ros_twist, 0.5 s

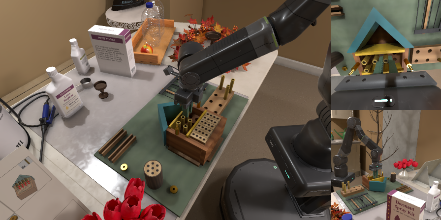R 508 -141 129, 0 0 -100, -62 -78 0, 14. Camera 610 354 671, -3 -69 -73, -100 7 -2

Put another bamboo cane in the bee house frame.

twist: {linear: {x: 0.000, y: 0.001, z: -0.002}, angular: {x: 0.00, y: 0.00, z: 0.00}}
gripper: {position: 0.029}
